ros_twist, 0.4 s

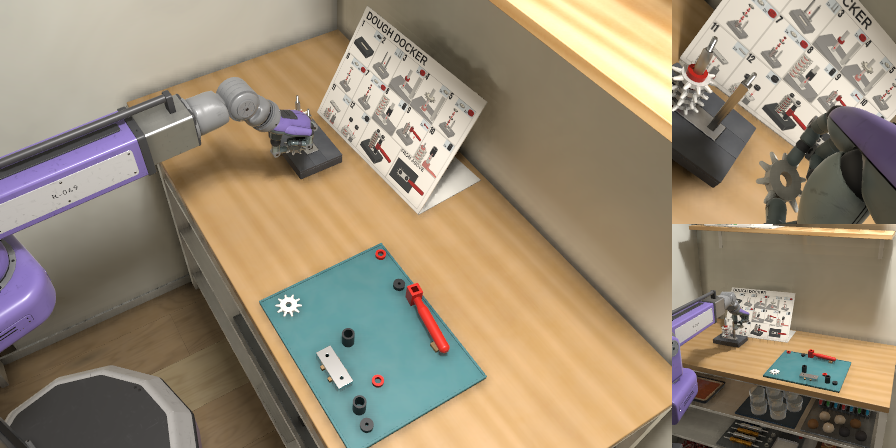R 711 -140 138, 2 -5 -100, 97 -26 3, 15, tips 17 22 105, 17 71 105, 7 34 78, -8 29 71, -17 31 64. Base. Camera 29 -940 1172, 45 44 -78, 70 -71 0

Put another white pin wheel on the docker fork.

twist: {linear: {x: 0.078, y: 0.091, z: 0.054}, angular: {x: 0.00, y: 0.00, z: 0.00}}
gripper: {position: 0.000}
thumb: {thumb_x: 0.000, thumb_y: 0.000, thumb_z: 0.000}
index: {index_x: 0.000, index_y: 0.000, index_z: 0.000}
middle: {middle_x: 0.000, middle_y: 0.000, middle_z: 0.000}
ring: {ring_x: 0.000, ring_y: 0.000, ring_z: 0.000}
little: {little_x: 0.000, little_y: 0.000, little_z: 0.000}
cmd_vel: {linear: {x: 0.000, y: 0.000}, angular: {z: 0.000}}
